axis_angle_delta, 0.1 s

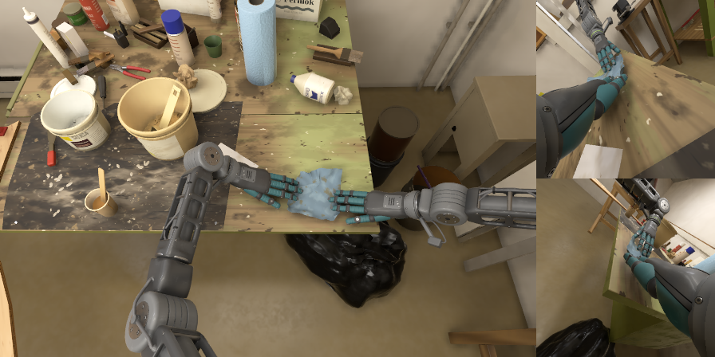R 496 1 768, 14 16 -98, 23 95 19, 30, tips 55 104 75, 27 143 97, 4 154 102, -18 144 99. L 559 284 770, 9 -13 -99, 12 99 -12, 33, tips 56 -104 74, 27 -147 92, 4 -158 96, -18 -145 97. Base. Camera 193 232 1587, 46 4 -89, 1 -100 -4

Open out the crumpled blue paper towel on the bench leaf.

right position: -0.6 -1.0 -2.0; rotation: -0.94 0.34 -0.06 5.9; gripper: 1.5; index: -0.2 -2.0 1.6; middle: 0.3 -1.9 1.6; ring: 0.0 0.3 -0.6
left position: -0.2 1.7 -0.6; rotation: 0.98 0.12 0.16 1.8; gripper: 1.8; thumb: 0.0 0.0 0.0; index: 0.1 0.7 0.8; middle: 0.0 1.0 1.2; ring: 0.0 0.3 0.3
base: 0.0 0.0 0.0
